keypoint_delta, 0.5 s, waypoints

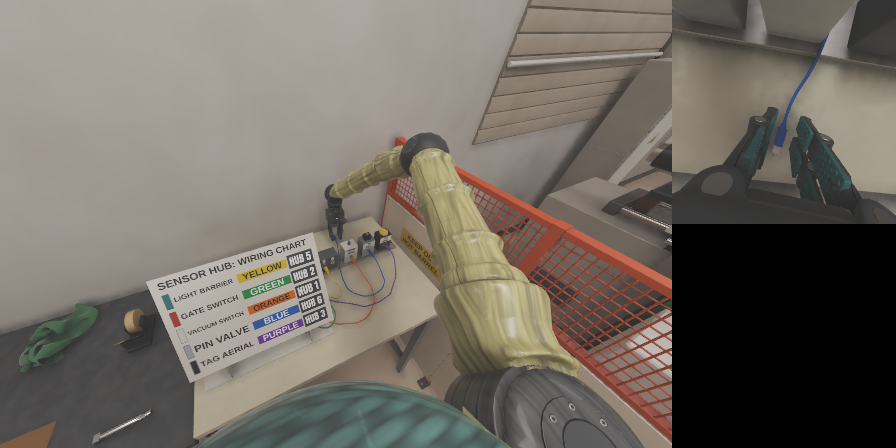R -3 772 818, 2 100 -9, -96 0 -28, 28. Base. Camera 1676, 0 65 76, 100 0 0

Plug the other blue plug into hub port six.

R501523497499500501499500501 B500500500
